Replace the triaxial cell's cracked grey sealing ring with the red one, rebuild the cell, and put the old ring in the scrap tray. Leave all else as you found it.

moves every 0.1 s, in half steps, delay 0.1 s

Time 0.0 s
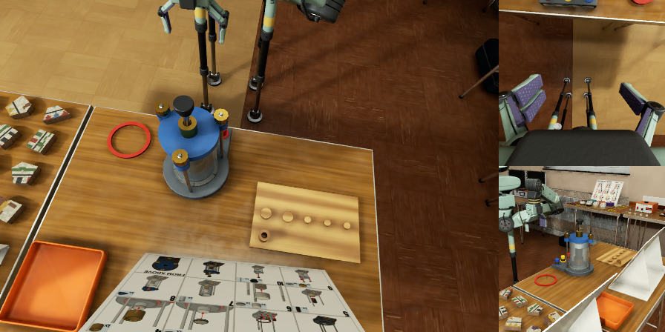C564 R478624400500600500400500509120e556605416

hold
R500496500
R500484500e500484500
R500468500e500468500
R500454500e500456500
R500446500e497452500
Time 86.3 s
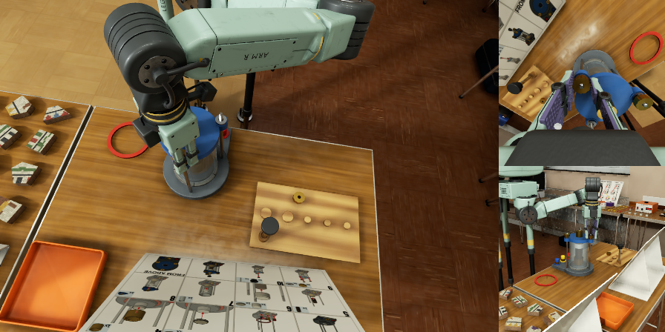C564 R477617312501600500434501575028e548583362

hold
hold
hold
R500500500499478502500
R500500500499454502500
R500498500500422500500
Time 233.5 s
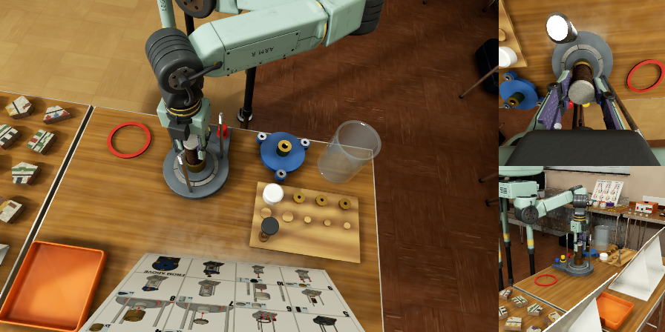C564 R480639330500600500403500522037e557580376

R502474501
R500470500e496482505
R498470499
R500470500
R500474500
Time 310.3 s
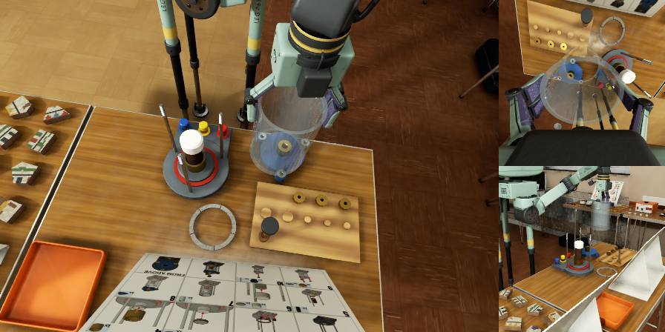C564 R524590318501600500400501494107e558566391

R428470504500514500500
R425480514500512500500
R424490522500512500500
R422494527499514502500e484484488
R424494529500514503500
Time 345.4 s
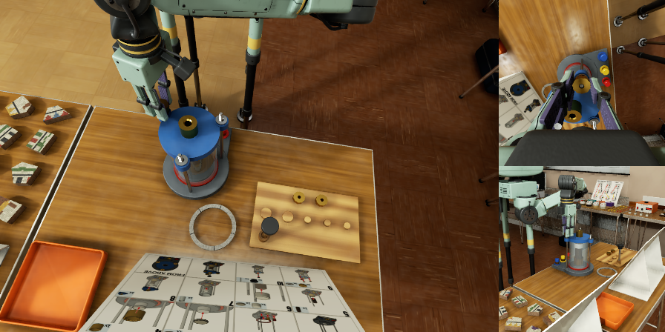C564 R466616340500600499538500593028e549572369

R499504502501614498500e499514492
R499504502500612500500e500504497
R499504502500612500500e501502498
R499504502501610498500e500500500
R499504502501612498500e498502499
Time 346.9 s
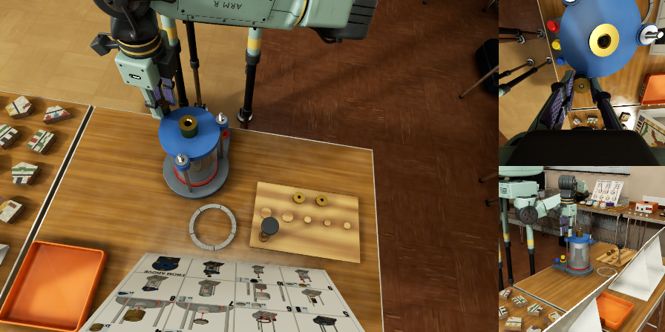C564 R465616340500600500467500406028e549577366

R500504503501614498500e500498503
R500504503501614498500e499490507
R500504503500612500500e500504500
R500504503500612500500e501504498
R502504501501612498500e500498503
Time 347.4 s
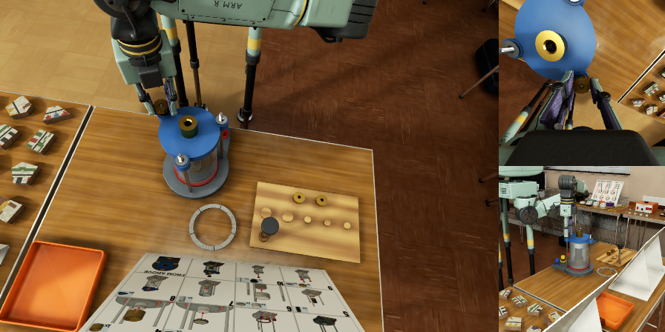C564 R465616340500600500403500477028e549577366

R502506501501610498500e500504497
R502506501500612500500e501504498
R502506501498612499500e500516490
R502506501500610497500
R502504501501592498500
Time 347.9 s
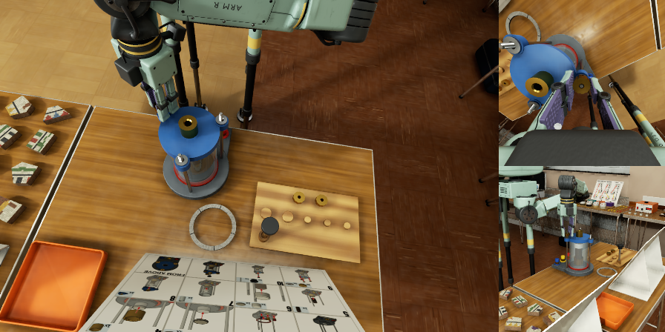C564 R465616340500600499427500569028e549578365

R502504501501568498500
R502504501500536500500
hold
hold
R502504501501502498514
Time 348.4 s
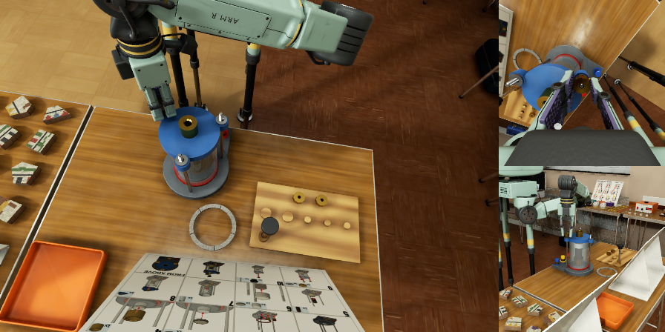C564 R466616340500600499460500592028e548586361

R502502501501498498500
R500500500500478500500e504482511
R500498500499454502500
R500498500500424500500
R500498500500402500500e505444535
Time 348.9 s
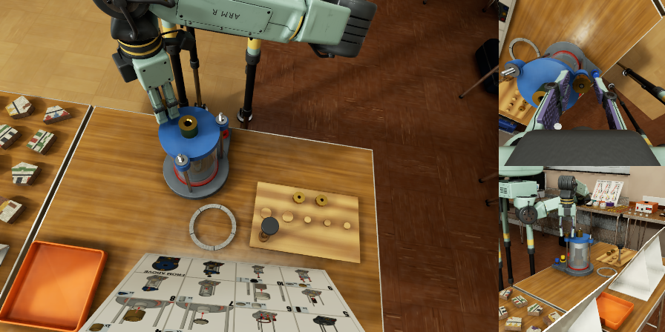C564 R466617340500600500441500581042e549583362

R500498500500392500500
R500500500499390502500
R500500500499390502500e500458528
R500500500500390500500e500478516
R498500499500390500500e499494504
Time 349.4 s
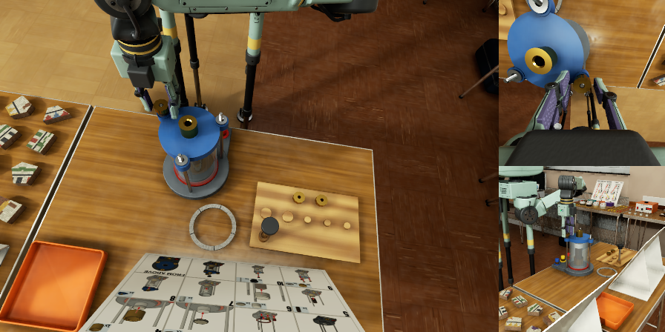C564 R466616340501600500400500496042e549569371

R498500499499390502500e501506496
R500500500499390502500e502498501
R500500500500388500500e501494506
R503502500500388500500e500502500
R500500500500392500500e502508497
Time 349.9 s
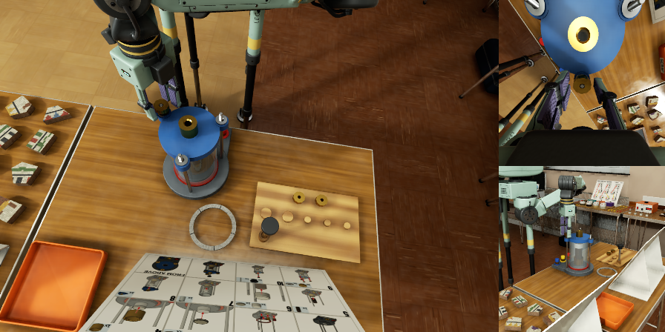C564 R465616340500600500441500419042e549567372

R500500500499390502500e501502498
R500500500500388500500e502500501
R502500501500390500500e500498503
R500500500500390500500e500496503
R500500500499390502500e500496503
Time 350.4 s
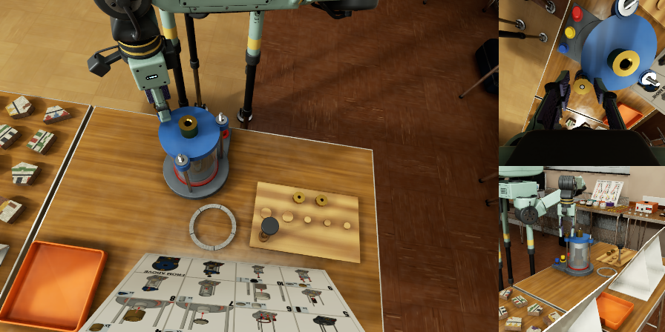C564 R466617340500600500544500410042e549568372

R500500500500388500500e501504498
R502500501500390500500e501510496
R500500500500388500500e500504497
R500500500500392500500e500498500
R500502500500390500500e499496502
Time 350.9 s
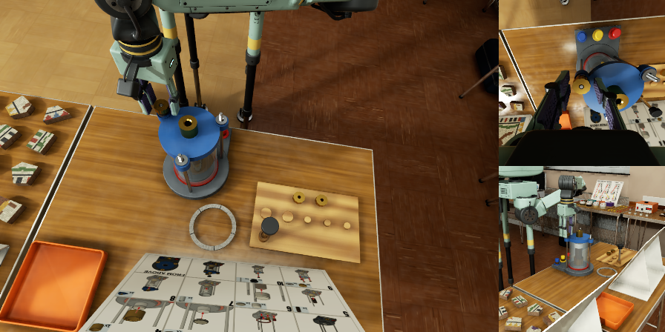C564 R466616340500600500599500489042e549568372

R500500500500392500500e500496503
R500500500500388500500e502498501
R500500500500390500500e501504496
R500500500500388500500e500496503
R500500500500388500500e498492506
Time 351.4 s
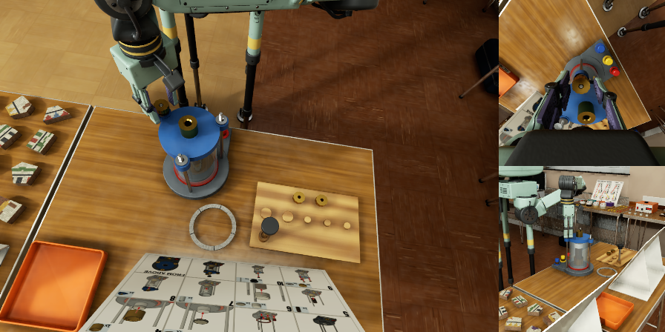C564 R466617340500600500563500578042e549568372

R500500500500394500500e496474518
R500500500500414500500
R500500500498436499500
R500500500500464500500
R500500500499488502500
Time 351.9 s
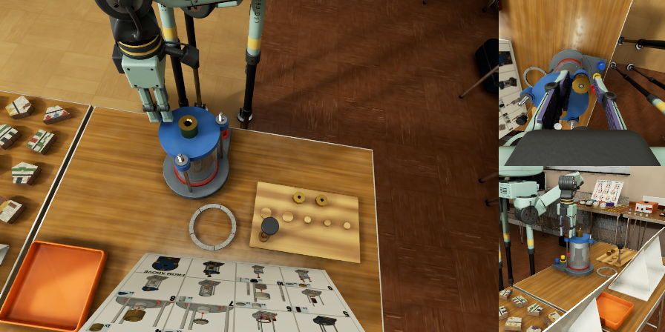C564 R466617340501600500491500600042e548561376

hold
R500500500500500500479
hold
hold
hold
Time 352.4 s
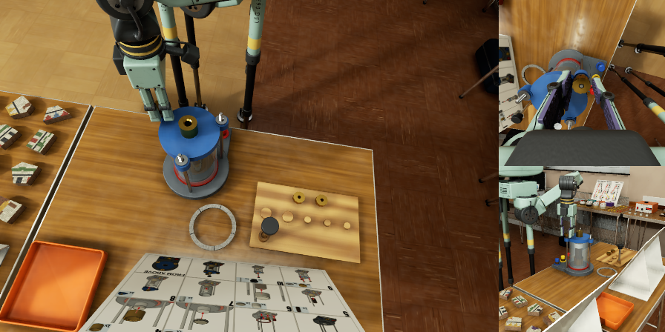C564 R466617340500600500489500599033e548560377

hold
hold
hold
R500500500500502500490
hold
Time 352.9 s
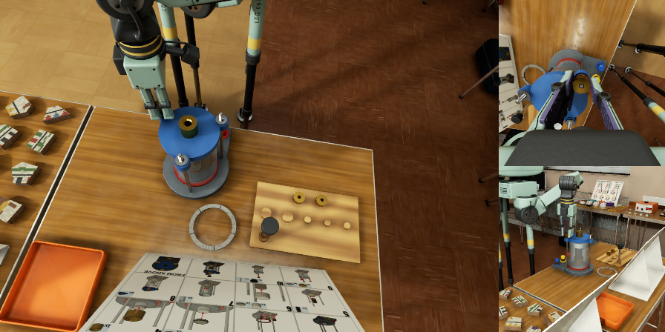C564 R466617340500600500489500599028e548560377

hold
hold
hold
R500500500500522500500e504518488
R500500500500548500500
R499500502500576500500
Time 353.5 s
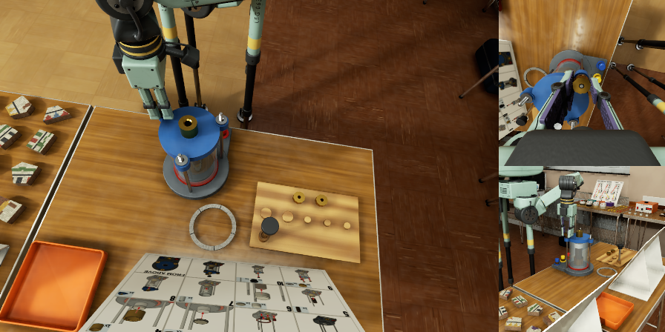C564 R466617340500600500500500600028e548561376

R499500502500598500500e507558462
R499500502500608500500
R499500502500610500500
R499500502500610500500e500538477
R499500502500612500500e501512493
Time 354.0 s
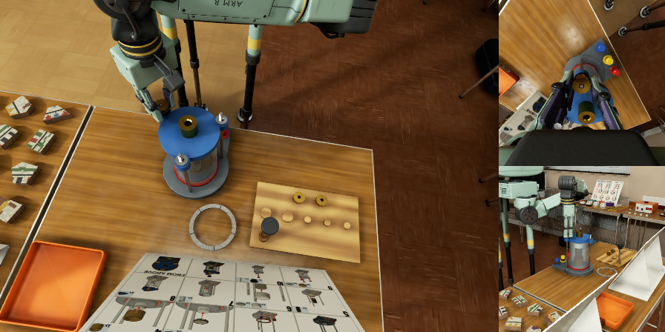C564 R466617340500600499578500563028e550575367

R500500503500610500500e500498500
R500500503501612498500e500498503
R500500503501612498500e499500502
R500500503501612498500e500500500
R500500503501612498500e500498500
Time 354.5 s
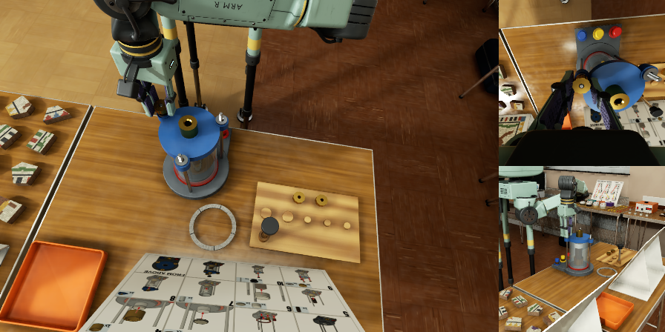C564 R466617340500600499595500469028e550577366

R502500504501612498500e498498499
R502500504501610498500e498498499
R502500504501610498500e498496499
R502500504500612497500e497496500
R502500504500610497500e497498500
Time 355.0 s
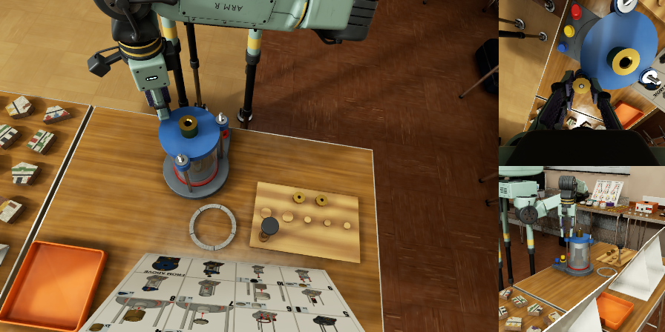C564 R465617340499600500525500403028e550577366

R502500504500612497500e499496502
R503500502500610497500e501490506
R503500502501612498500e502498501
R503500502501610498500e500502500
R503500502500610500500e502494504
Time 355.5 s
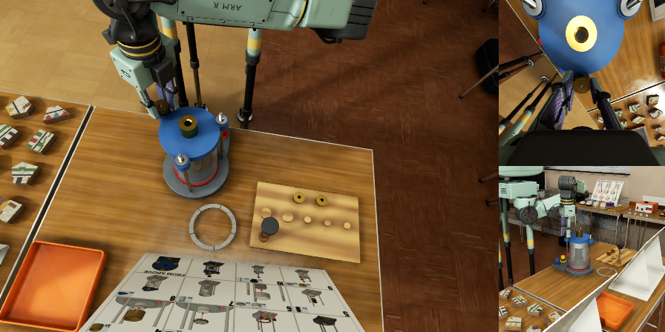C564 R465617340500600500440500420028e549577366

R503500502500612500500e500500500
R502500501500612497500e498500499
R503500500500612497500e498496503
R503500500500610500500e500500500
R501500498500612500500e500502497
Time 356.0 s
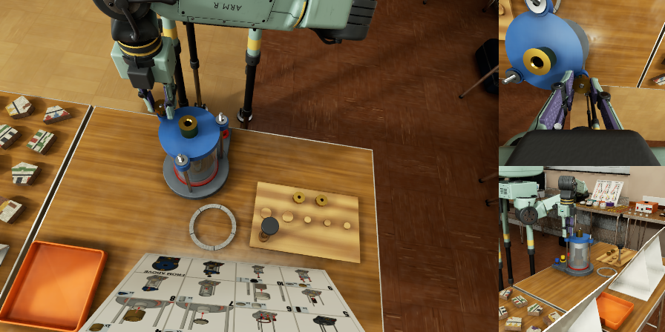C564 R465617340500600500401500517028e549577366

R500500500498612499500e497520485
R500500500498608499500e497514490
R500500500500590500500e496508492
R500498500500564500500
R500498500500534500500
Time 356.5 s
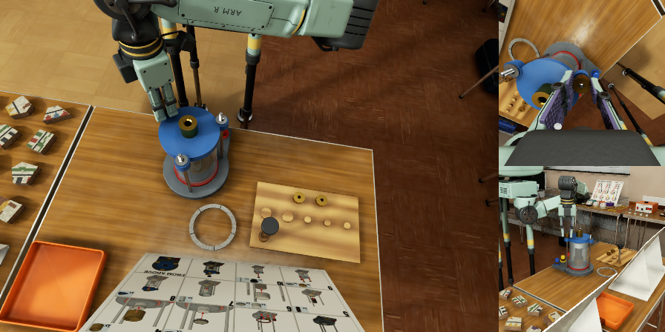C564 R466617340500600500452500588028e549580364

R499498502500512500500
hold
hold
R499498502500500500515
hold
hold
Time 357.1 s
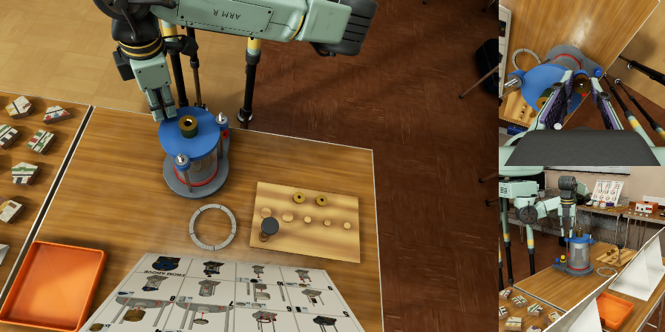C564 R466617340500600500461500592028e549582363

R501500498
hold
hold
R500500500500488500500
R500500500500466500500
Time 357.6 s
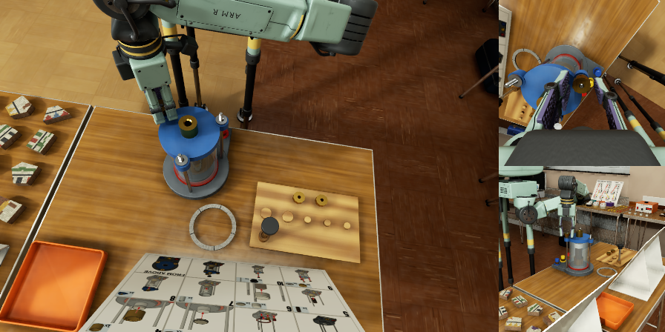C564 R466617340500600500461500592043e549582363

R500500500500438500500
R500500500500412500500e502448532
R500500500500396500500
R500500500500392500500
R500500500500390500500e500466523
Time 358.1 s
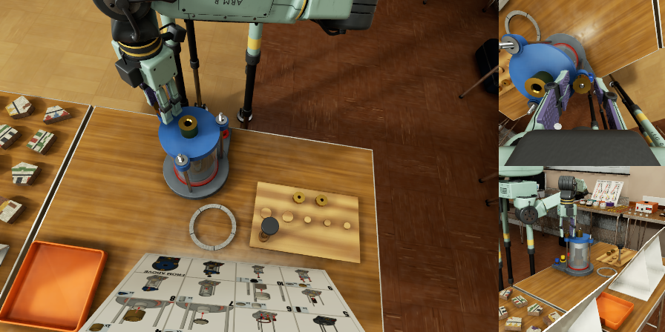C564 R466617340500600500415500553043e549572369

R500500500500390500500e501494506
R500500500499390502500e503506500
R500500500499392502500e503502500
R500500500500388500500e501504498
R500500500500388500500e499498502
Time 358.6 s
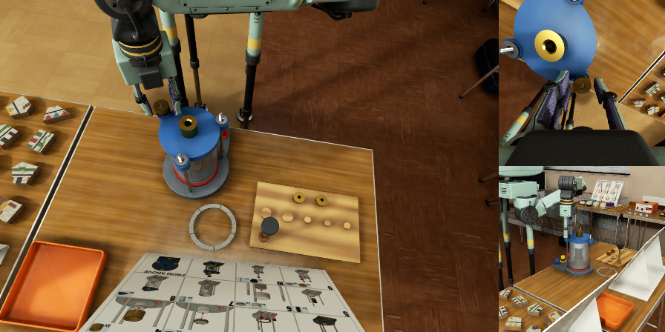C564 R466617340500600500405500468043e549568372

R500500500500390500500e499496504
R502498501500388500500e502498501
R502500501500390500500e502508497
R500500500500388500500e502506497
R500500500500390500500e500498503
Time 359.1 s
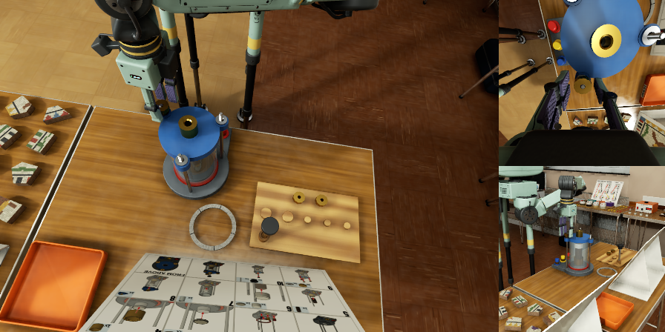C564 R466617340500600500486500401043e549568372

R500500500500388500500e500496503
R500500500500390500500e502500501
R501500498500390500500e502500501
R500500500500388500500e501502498
R500500500500390500500e501506496
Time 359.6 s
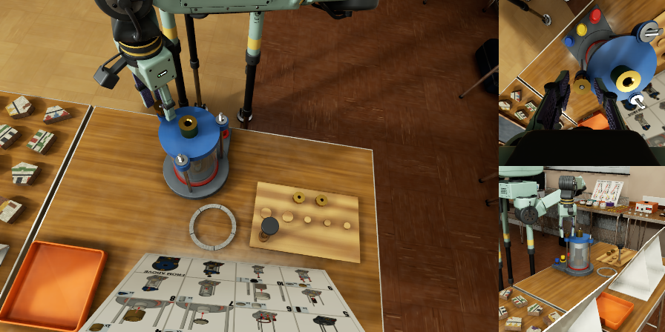C564 R466617340500600500576500435043e549568372

R499500502498390499500e500494503
R500500500498388499500e499494504
R499500502500390500500e500502500
R500500500499388502500e502506497
R500500500500392500500e501500498
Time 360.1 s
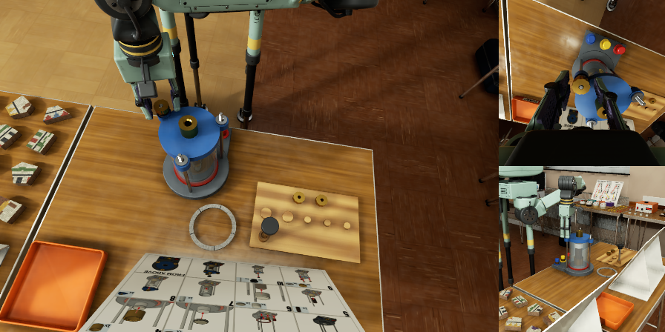C564 R466617340500600500596500529043e549568372

R500500500500390500500e500502497
R500500500500388500500e498488509
R500500500500390500500e498486509
R500500500500402500500e497478513
R498500499499422502500
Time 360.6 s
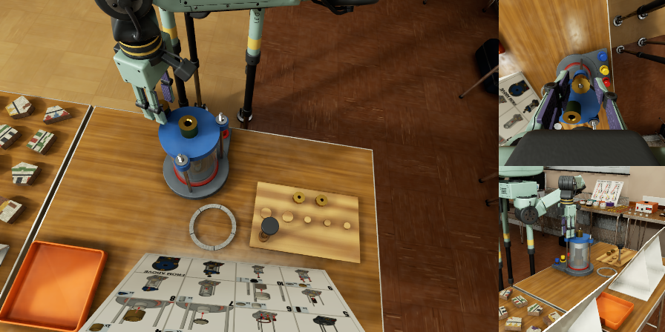C564 R466617340501600500529500596043e549566373

R500500500500450500500
R500500500500478500500
hold
R500500500
R500500500500502500478
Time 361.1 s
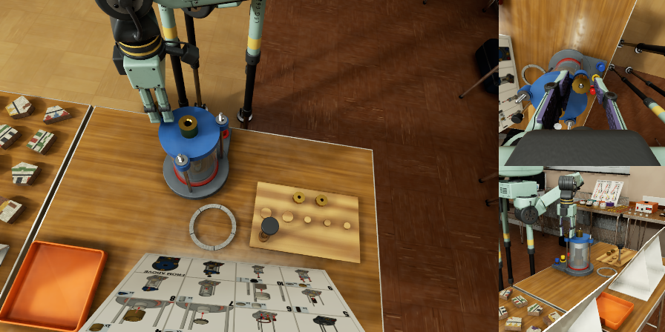C564 R466617340501600500489500599043e548561376

hold
R500500500500500500500
hold
hold
hold
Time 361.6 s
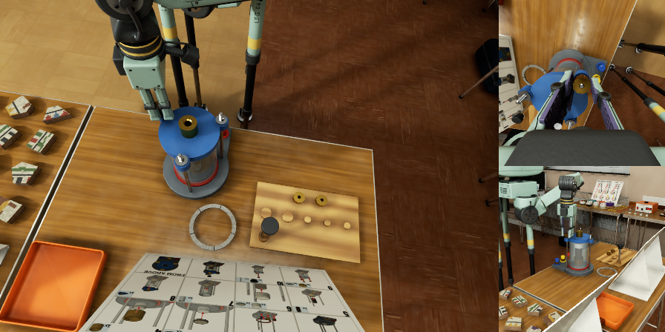C564 R466617340500600500489501599029e548561376

hold
R499500502500500500490
hold
hold
hold
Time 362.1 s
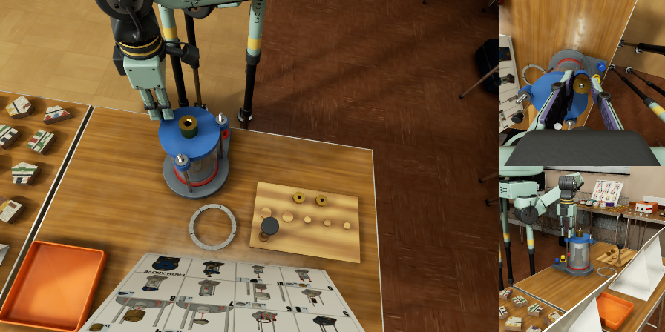C564 R466617340500600499489501599028e548561376

hold
R500500503500522500500
R500500503500548500500
R500500503500578500500e508552468
R500500503500600500500
R500500503502610501500
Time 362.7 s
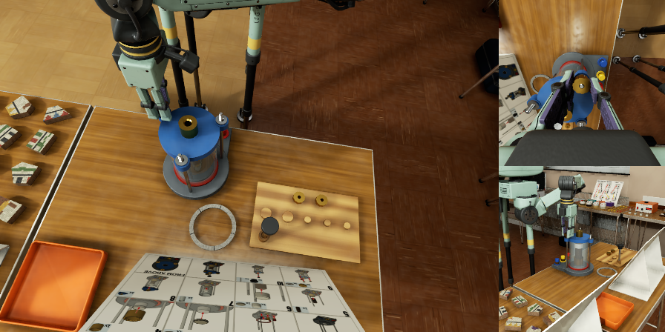C564 R466617340500600499520501598028e549567373

R500500503501614498500e501546470
R500500503501614498500e498530480
R500500503501612498500e499508494
R500500503503612500500e499498502
R502500504501610498500e500504497
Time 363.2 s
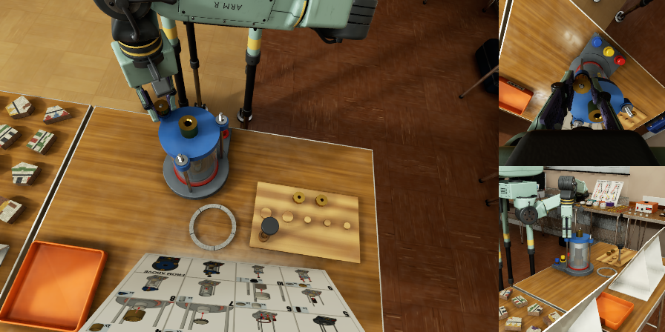C564 R466617340500600499593500537028e550577366

R502500504501610498500e500502497
R501500506501612498500e500494503
R502500504501612498500e498502499
R502500504501612498500e500502497
R502500504501612498500e499494502
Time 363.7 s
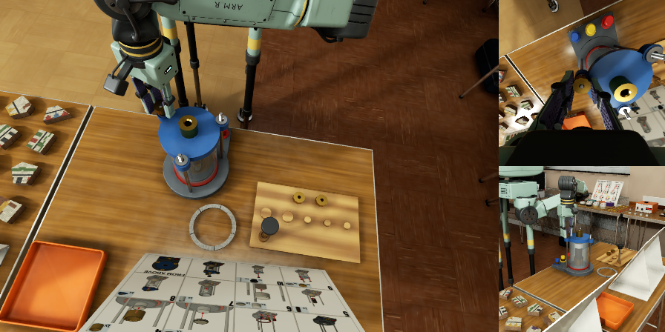C564 R465617340500600499587500451028e550577366

R502500504501612498500e499494502
R502500504500612497500e499498502
R502500504500614497500e498498499
R502500504500614497500e498498499
R502500504501614498500e500498500
